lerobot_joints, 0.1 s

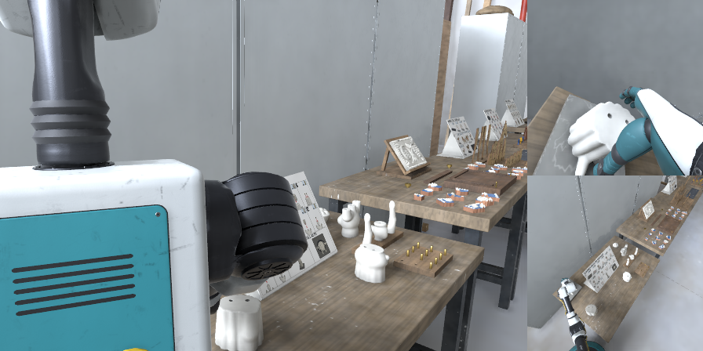R joints 53 -5 68 7 -73 -15, 713 -147 125, 11 3 -99, 94 31 12, 96, tips 15 -14 121, 21 120 115, 4 119 118, -12 117 115, -28 113 96. Torso joints 256. Base. Camera -389 -26 585, 91 -35 -22, -35 -93 1
{"j1.pos": 53.2, "j2.pos": -5.3, "j3.pos": 68.3, "j4.pos": 7.3, "j5.pos": -72.6, "j6.pos": -15.2, "grip.pos": 100, "thumb_x.pos": 14.8, "thumb_y.pos": -14.1, "thumb_z.pos": 121.4, "index_x.pos": 21.0, "index_y.pos": 119.8, "index_z.pos": 115.0, "middle_x.pos": 3.8, "middle_y.pos": 118.7, "middle_z.pos": 117.9, "ring_x.pos": -12.5, "ring_y.pos": 116.9, "ring_z.pos": 115.5, "little_x.pos": -27.7, "little_y.pos": 112.5, "little_z.pos": 96.3, "t1.pos": 255.9, "forward.pos": 0.0, "left.pos": 0.0, "turn_left.pos": 0.0}

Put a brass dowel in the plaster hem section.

{"j1.pos": 55.0, "j2.pos": -5.3, "j3.pos": 70.1, "j4.pos": 7.1, "j5.pos": -76.2, "j6.pos": -14.6, "grip.pos": 100, "thumb_x.pos": 17.8, "thumb_y.pos": -25.1, "thumb_z.pos": 116.4, "index_x.pos": 21.0, "index_y.pos": 118.6, "index_z.pos": 116.4, "middle_x.pos": 3.8, "middle_y.pos": 120.1, "middle_z.pos": 116.6, "ring_x.pos": -12.6, "ring_y.pos": 119.6, "ring_z.pos": 113.6, "little_x.pos": -27.7, "little_y.pos": 115.5, "little_z.pos": 93.3, "t1.pos": 256.0, "forward.pos": 0.0, "left.pos": -0.2, "turn_left.pos": 0.0}
